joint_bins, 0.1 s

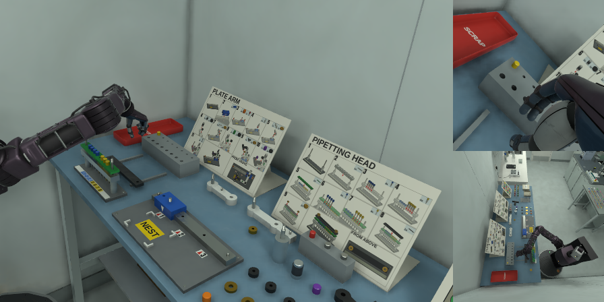R joints 129 40 -124 98 83 -63 68, 570 -177 125, -1 0 -100, 98 -17 -1, 25, tips 13 20 105, 20 58 105, 6 59 105, -8 34 55, -18 33 49. Torso joints 531. Base. Camera -433 -1224 800, 75 48 -45, 56 -82 7

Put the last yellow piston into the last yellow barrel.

117 117 133 102 134 132 112 82 128 128 128 128 128 128 128 128 128 128 128 128 128 128 128 128 128 128 128
